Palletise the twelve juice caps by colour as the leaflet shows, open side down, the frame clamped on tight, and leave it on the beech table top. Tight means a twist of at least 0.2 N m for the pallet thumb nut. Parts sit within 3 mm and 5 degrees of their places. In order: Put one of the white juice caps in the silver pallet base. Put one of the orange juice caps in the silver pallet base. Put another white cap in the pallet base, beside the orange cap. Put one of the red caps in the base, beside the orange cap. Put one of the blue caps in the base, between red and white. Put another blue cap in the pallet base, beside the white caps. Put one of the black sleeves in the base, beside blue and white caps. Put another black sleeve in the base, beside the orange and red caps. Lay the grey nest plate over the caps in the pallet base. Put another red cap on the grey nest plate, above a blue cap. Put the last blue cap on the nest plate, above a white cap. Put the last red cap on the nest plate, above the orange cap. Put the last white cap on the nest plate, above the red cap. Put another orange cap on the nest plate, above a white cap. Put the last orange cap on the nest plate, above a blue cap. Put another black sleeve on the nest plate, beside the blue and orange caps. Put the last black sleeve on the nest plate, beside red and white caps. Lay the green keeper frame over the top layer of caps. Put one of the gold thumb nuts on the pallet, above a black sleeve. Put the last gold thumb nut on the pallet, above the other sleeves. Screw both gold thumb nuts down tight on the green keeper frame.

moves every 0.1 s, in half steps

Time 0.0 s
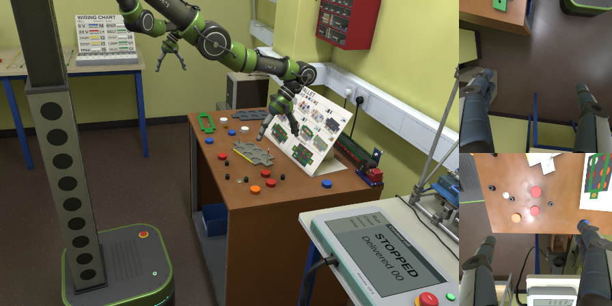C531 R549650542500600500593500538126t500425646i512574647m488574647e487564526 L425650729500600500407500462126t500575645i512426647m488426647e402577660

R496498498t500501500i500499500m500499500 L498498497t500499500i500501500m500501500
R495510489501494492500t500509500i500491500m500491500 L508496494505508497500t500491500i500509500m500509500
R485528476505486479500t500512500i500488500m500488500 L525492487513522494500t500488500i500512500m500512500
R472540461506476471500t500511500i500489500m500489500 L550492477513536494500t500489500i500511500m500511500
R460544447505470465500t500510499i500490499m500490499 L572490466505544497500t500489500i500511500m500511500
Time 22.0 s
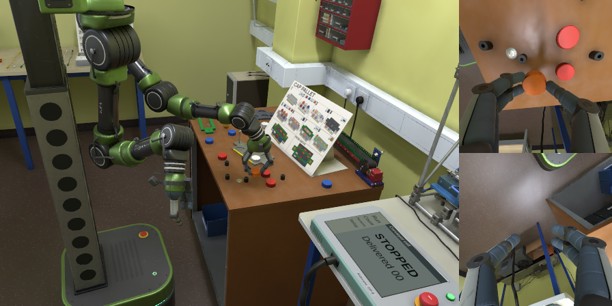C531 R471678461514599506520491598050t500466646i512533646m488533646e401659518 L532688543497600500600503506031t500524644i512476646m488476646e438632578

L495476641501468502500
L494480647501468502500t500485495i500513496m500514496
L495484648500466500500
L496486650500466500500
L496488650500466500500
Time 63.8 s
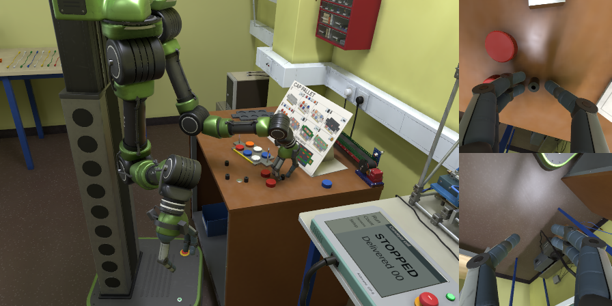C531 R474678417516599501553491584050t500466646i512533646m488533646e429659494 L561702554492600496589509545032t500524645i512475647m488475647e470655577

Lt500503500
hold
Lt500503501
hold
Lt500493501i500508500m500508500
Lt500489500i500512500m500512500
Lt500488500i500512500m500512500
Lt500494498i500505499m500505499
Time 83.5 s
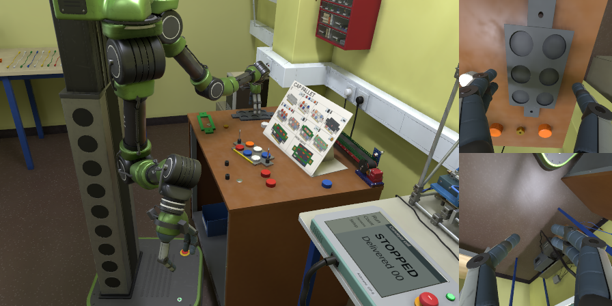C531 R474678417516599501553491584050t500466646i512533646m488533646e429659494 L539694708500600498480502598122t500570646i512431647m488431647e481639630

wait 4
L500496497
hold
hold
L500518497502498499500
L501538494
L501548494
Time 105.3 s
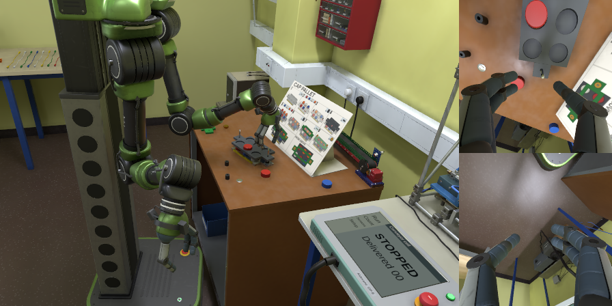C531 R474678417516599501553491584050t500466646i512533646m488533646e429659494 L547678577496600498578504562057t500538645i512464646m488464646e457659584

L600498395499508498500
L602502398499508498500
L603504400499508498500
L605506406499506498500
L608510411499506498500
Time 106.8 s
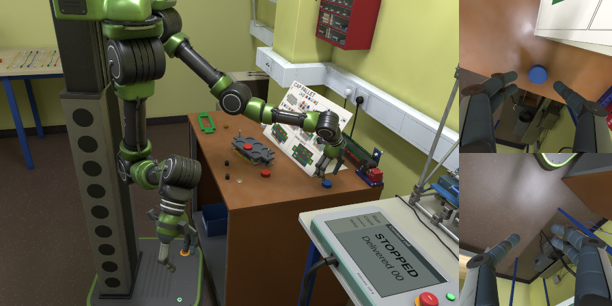C531 R474678417516599501553491584050t500466646i512533646m488533646e429659494 L603692544497600498585504553057t500538645i512463646m488464646e509625564

hold
hold
hold
hold
L497518502
L497536502
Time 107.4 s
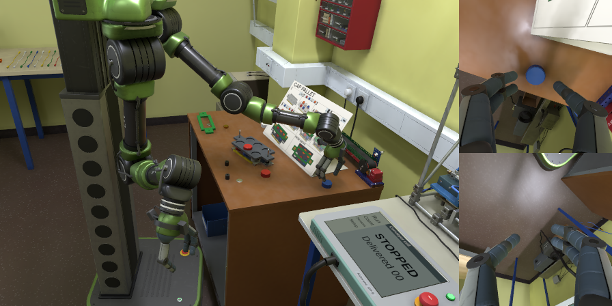C531 R474678417516599501553491584050t500466646i512533646m488533646e429659494 L604694545497600499585503553057t500538645i512463646m488464646e510624564

L497548502
L500548503
L500534503
hold
hold
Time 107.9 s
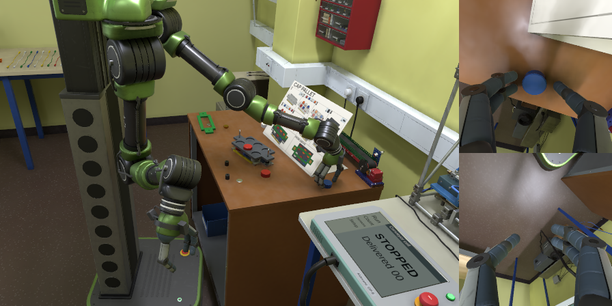C531 R474678417516599501553491584050t500466646i512533646m488533646e429659494 L604702545497600499585503553057t500538645i512463646m488464646e512620563

hold
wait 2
Lt500492500i500508500m500508500
Lt500488500i500512500m500512500
Lt500488500m500512500
Lt500497500i500502500m500502500
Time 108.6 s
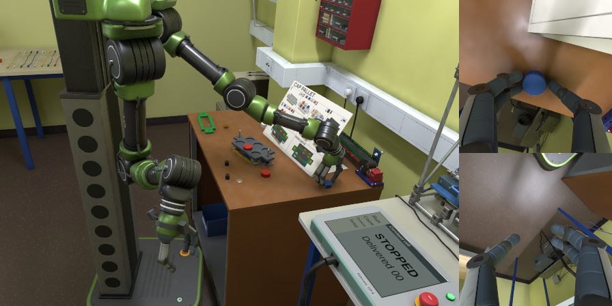C531 R474678417516599501553491584050t500466646i512533646m488533646e429659494 L604702545497600499585503553038t500528645i512473646m488473646e512620563

Lt500491498i500507499m500507499
Lt500499500i500501500m500501500
Lt500491498i500506499m500507499
Lt500484494i500512497m500513496
L497496502t500480492i500515496m500516495
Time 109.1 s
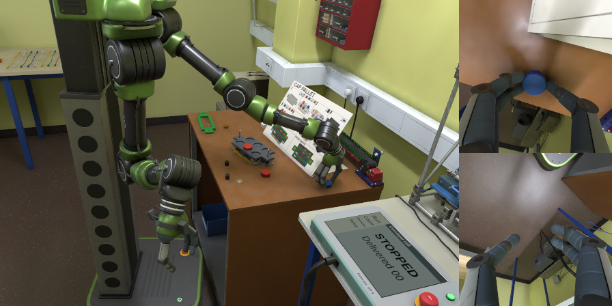C531 R474678417516599501553491584050t500466646i512533646m488533646e429659494 L604702545497600499585503553032t500524645i512475646m488475646e512620563

L497494502t500483494i500514496
L497476502i500515496
L498446501i500514496
L480426497498494501500t500485495m500515496
L450420491498486501500
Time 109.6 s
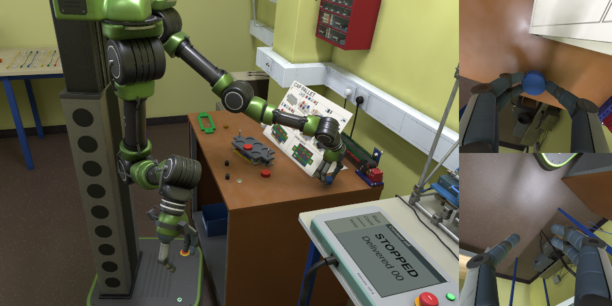C531 R474678417516599501553491584050t500466646i512533646m488533646e429659494 L604696545498600498585503553031t500523644i512475646m488475646e510624564

L413434495500478500500
L383452507500474500500t500486496
L365464527500472500500m500514496
L362468547500470503500i500513497
L364466564500470503500
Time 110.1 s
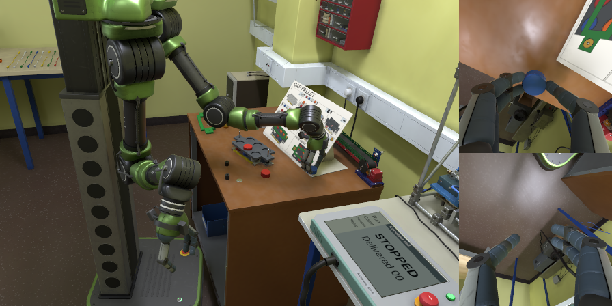C531 R474678417516599501553491584050t500466646i512533646m488533646e429659494 L584686547499600498575503566031t500524645i512475646m488476646e492642567

L370464573500470503500
L374464582501470502500
L379466586501470502500t500487496i500511497m500512497
L384470592501470502500
L387474597500472503500
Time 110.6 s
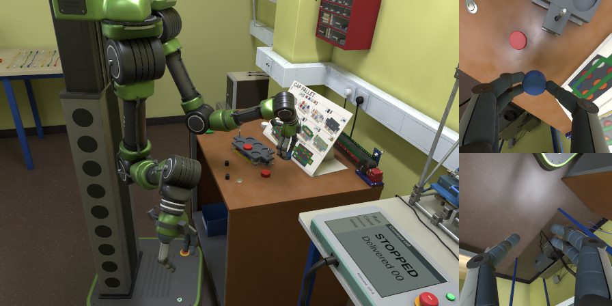C531 R474678417516599501553491584050t500466646i512533646m488533646e429659494 L561679562499600497561503579031t500524645i512475646m488475646e474653576

L390478600501472502500
L391482602502472503500
L397498600502472503500
L405522594501474502500
L425548578501478502500
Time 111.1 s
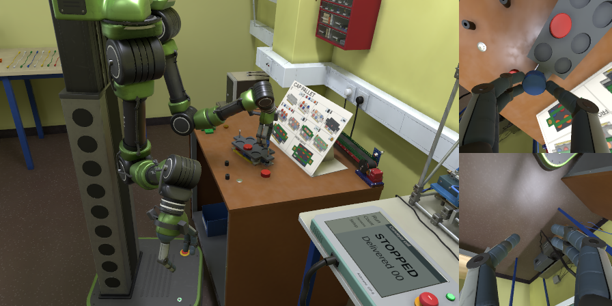C531 R474678417516599501553491584050t500466646i512533646m488533646e429659494 L541677581499600497546503589031t500524645i512475646m488475646e458659584

L451566549501484502500
L474570526
L490564510
L498548504t500488497
L498528501
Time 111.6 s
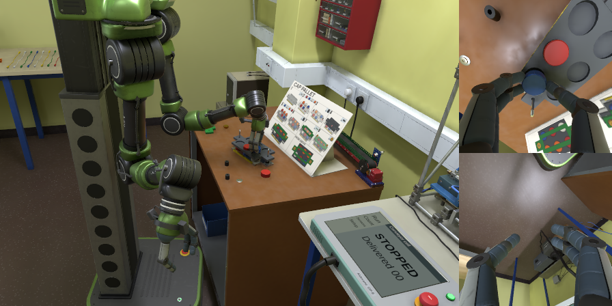C531 R474678417516599501553491584050t500466646i512533646m488533646e429659494 L535689587498600497539503592031t500524645i512475646m488475646e449660586

L498514501
hold
Li500510497m500511497
Li500509497m500510497
Lt500489497
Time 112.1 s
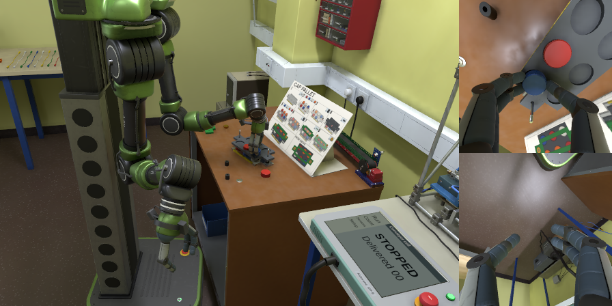C531 R474678417516599501553491584050t500466646i512533646m488533646e429659494 L535691587498600497539503592031t500524645i512476646m488476646e448660586

L499498498
L498500497
L498504494498500501500
L497508495
L498510497
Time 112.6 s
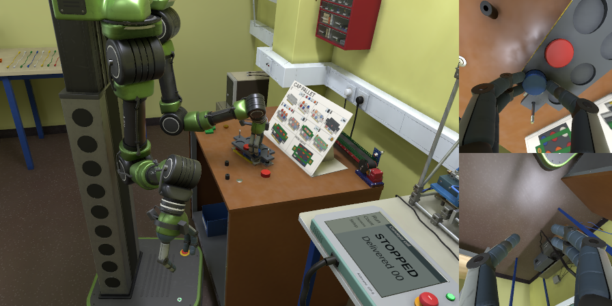C531 R474678417516599501553491584050t500466646i512533646m488533646e429659494 L535692586498600497539504592032t500524645i512476646m488476646e448660586

hold
hold
hold
Lt500491497i500507498m500508498
L499498498t500497499i500502499m500503499
L499496498t500501500i500499500m500499500
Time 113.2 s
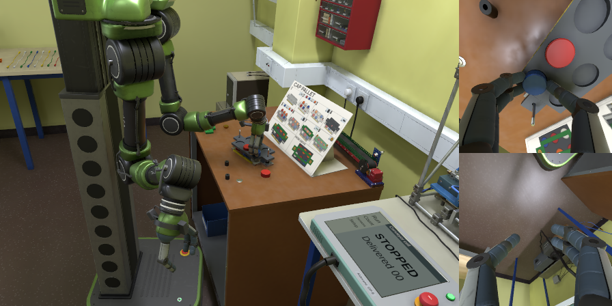C531 R474678417516599501553491584050t500466646i512533646m488533646e429659494 L535692586498600497539504592032t500525645i512476646m488476646e448660586

L500492500t500502500i500498500m500498500
L498484501t500503500i500497500m500497500
L497474500t500504500i500496500m500496500
L497452495500502500500t500511500i500490500m500490500
L496432483500504500500
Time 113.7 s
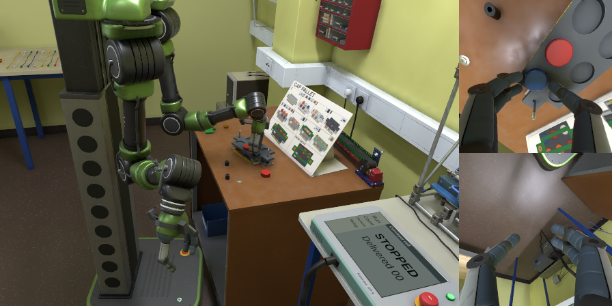C531 R474678417516599501553491584050t500466646i512533646m488533646e429659494 L535689586498600497539504592044t500531645i512470646m488470646e449660586

L500430448500512500500m500493500
L505442411500518500500
L518472384500524500500
L531504378499526498500i500499501
L540538398499526498500
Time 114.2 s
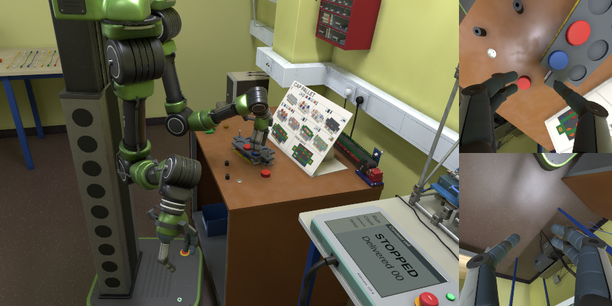C531 R474678417516599501553491584050t500466646i512533646m488533646e429659494 L537680570498600497549503587057t500538645i512464646m488464646e456659582

L542562424499524498500
L532570452499522498500
L521566475499518498500
L510546490
hold
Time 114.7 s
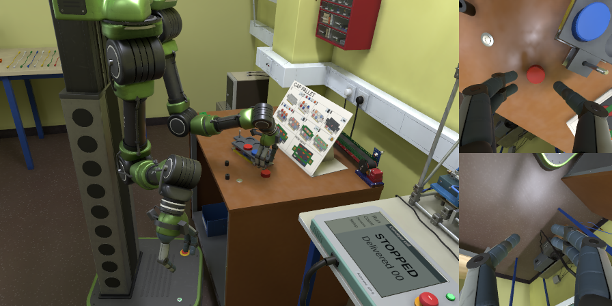C531 R474678417516599501553491584050t500466646i512533646m488533646e429659494 L544692560498600498561503579058t500538645i512463647m488464646e458659580

hold
hold
hold
hold
L500516500
L501534502
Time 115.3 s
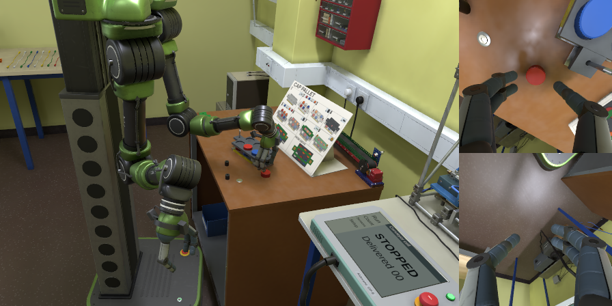C531 R474678417516599501553491584050t500466646i512533646m488533646e429659494 L544694560498600497562503579058t500538645i512463647m488464646e457659580

L501546502
L500544503
L500532503
L498518501
hold
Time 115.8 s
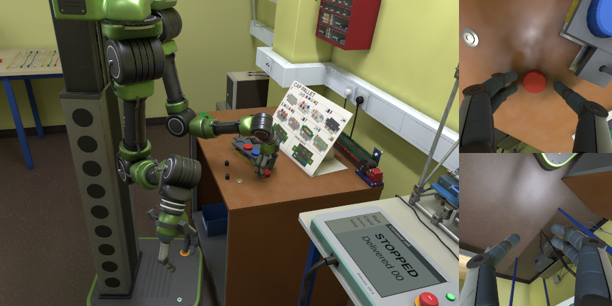C531 R474678417516599501553491584050t500466646i512533646m488533646e429659494 L544701560498600497562503579058t500538645i512463647m488464646e456659581

hold
hold
hold
Lt500492501i500509500m500508500
Lt500488501i500512500m500512500
Lt500488500i500512500m500512500
